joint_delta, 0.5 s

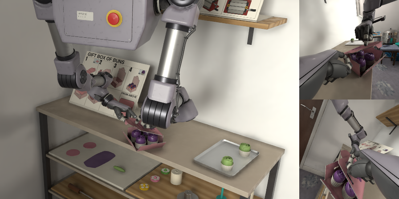R joints -23 -6 107 53 -68 -75, 287 -62 82, 8 38 -92, 48 80 37, 0, tips 32 78 94, 26 110 121, 5 40 64, -11 38 58, -27 36 55. L joints 12 -3 64 52 -87 -71, 372 67 40, -38 -33 -86, -33 92 -21, 0, tips 33 -78 95, 26 -110 121, 5 -40 63, -11 -38 58, -27 -36 55. Torso joints 680. Base. Camera -1046 -421 764, 90 24 -36, 28 -96 4

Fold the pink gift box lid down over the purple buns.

R496500476518529465500t500500500i500499501m500500500r500500500l500500500 Lt500500501i500499499m500500500r500500500l500500500 B500500500
